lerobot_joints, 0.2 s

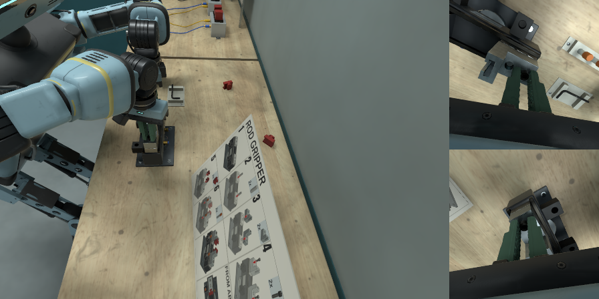R joints 159 27 -117 106 -58 76 165, 462 -112 144, 0 0 -100, -99 15 0, 12. L joints 132 23 -81 106 -77 99 -72, 440 59 145, 0 0 -100, -39 92 -1, 12. Torso joints 358. Base. Camera 644 -619 694, 5 65 -75, 100 3 9
{"right_j1.pos": 159.5, "right_j2.pos": 27.0, "right_j3.pos": -116.7, "right_j4.pos": 106.3, "right_j5.pos": -58.0, "right_j6.pos": 76.0, "right_j7.pos": 165.3, "right_grip.pos": 11, "left_j1.pos": 131.6, "left_j2.pos": 23.5, "left_j3.pos": -81.2, "left_j4.pos": 106.3, "left_j5.pos": -76.6, "left_j6.pos": 99.3, "left_j7.pos": -72.4, "left_grip.pos": 11, "t1.pos": 357.9, "forward.pos": 0.0, "left.pos": 0.0, "turn_left.pos": 0.0}

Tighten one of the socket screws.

{"right_j1.pos": 159.4, "right_j2.pos": 27.0, "right_j3.pos": -116.7, "right_j4.pos": 106.3, "right_j5.pos": -58.1, "right_j6.pos": 75.8, "right_j7.pos": 165.7, "right_grip.pos": 6, "left_j1.pos": 131.4, "left_j2.pos": 23.4, "left_j3.pos": -81.4, "left_j4.pos": 106.4, "left_j5.pos": -76.8, "left_j6.pos": 99.4, "left_j7.pos": -73.3, "left_grip.pos": 0, "t1.pos": 357.7, "forward.pos": 0.0, "left.pos": 0.0, "turn_left.pos": 0.0}
